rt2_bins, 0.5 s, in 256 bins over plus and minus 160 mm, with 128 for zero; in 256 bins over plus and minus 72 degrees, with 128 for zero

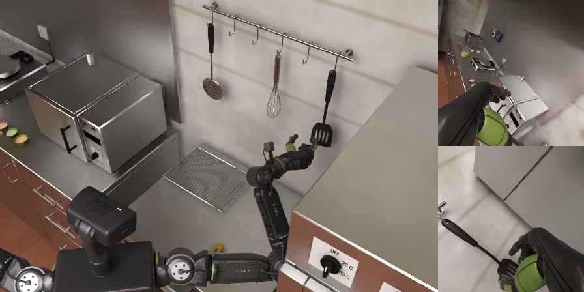R 325 -656 531, 92 -38 -7, -38 -92 4, 24, tips 15 20 124, 15 74 125, 7 43 74, -10 40 66, -22 39 59. L 436 315 623, 45 -79 -42, -87 -49 0, 96, tips 15 12 123, 21 -106 124, 4 -106 125, -13 -107 122, -28 -104 102. Camera -743 -270 1561, 72 -7 -69, -12 -99 -2

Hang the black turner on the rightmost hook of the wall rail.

0 125 131 124 128 128 128 192 128 128 128 128 128 128 128 128 128 128 128 128 128 128 128 128 128 128 128 128 128 0 128 128 128 128 128 128 128 128 128 128 128 128 128 128 128
